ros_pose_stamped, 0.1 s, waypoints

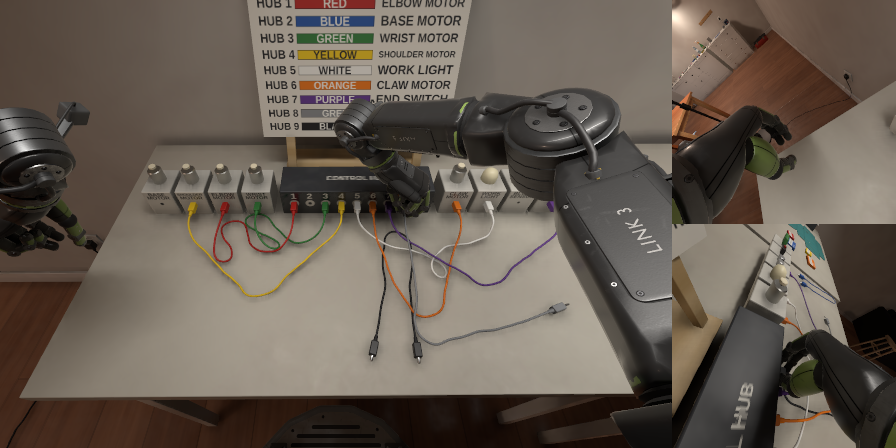R 538 -143 44, -1 -1 -100, -26 -97 1, 5, tips 12 39 123, 25 59 126, 4 60 126, -10 43 56, -22 42 51. L 382 427 145, 3 -1 -100, -1 -100 1, 23, tips 15 -28 124, 23 -65 125, 6 -66 125, -10 -40 66, -22 -40 59. Base. Head 0 52. Camera 93 1 551, 62 0 -79, 0 -100 0
right_pose: {position: {x: 0.5381, y: -0.1432, z: 0.0439}, orientation: {x: 0.992, y: -0.130, z: -0.003, w: 0.006}}
right_gripper: {position: 0.0050}
right_thumb: {thumb_x: 0.0115, thumb_y: 0.0393, thumb_z: 0.1231}
right_index: {index_x: 0.0254, index_y: 0.0587, index_z: 0.1259}
right_middle: {middle_x: 0.0042, middle_y: 0.0599, middle_z: 0.1262}
right_ring: {ring_x: -0.0100, ring_y: 0.0434, ring_z: 0.0556}
right_little: {little_x: -0.0218, little_y: 0.0415, little_z: 0.0507}
left_pose: {position: {x: 0.3817, y: 0.4273, z: 0.1452}, orientation: {x: 1.000, y: -0.006, z: 0.016, w: 0.003}}
left_gripper: {position: 0.0229}
left_thumb: {thumb_x: 0.0153, thumb_y: -0.0276, thumb_z: 0.1243}
left_index: {index_x: 0.0235, index_y: -0.0655, index_z: 0.1253}
left_middle: {middle_x: 0.0063, middle_y: -0.0655, middle_z: 0.1252}
left_ring: {ring_x: -0.0098, ring_y: -0.0400, ring_z: 0.0663}
left_little: {little_x: -0.0217, little_y: -0.0396, little_z: 0.0590}
base: {forward: 0.0000, left: 0.0000, turn_left: 0.000}
head: {pan: 0.000, tilt: 0.906}

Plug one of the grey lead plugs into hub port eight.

right_pose: {position: {x: 0.5430, y: -0.1403, z: 0.0464}, orientation: {x: 0.990, y: -0.143, z: -0.008, w: 0.002}}
right_gripper: {position: 0.0000}
right_thumb: {thumb_x: 0.0187, thumb_y: 0.0632, thumb_z: 0.1126}
right_index: {index_x: 0.0208, index_y: 0.0433, index_z: 0.1194}
right_middle: {middle_x: 0.0050, middle_y: 0.0438, middle_z: 0.1186}
right_ring: {ring_x: -0.0102, ring_y: 0.0437, ring_z: 0.0553}
right_little: {little_x: -0.0214, little_y: 0.0415, little_z: 0.0507}
left_pose: {position: {x: 0.3837, y: 0.4276, z: 0.1443}, orientation: {x: 1.000, y: -0.006, z: 0.015, w: 0.003}}
left_gripper: {position: 0.0236}
left_thumb: {thumb_x: 0.0157, thumb_y: -0.0270, thumb_z: 0.1245}
left_index: {index_x: 0.0235, index_y: -0.0658, index_z: 0.1252}
left_middle: {middle_x: 0.0063, middle_y: -0.0654, middle_z: 0.1252}
left_little: {little_x: -0.0214, little_y: -0.0397, little_z: 0.0586}
base: {forward: 0.0003, left: 0.0001, turn_left: 0.001}
head: {pan: -0.006, tilt: 0.904}
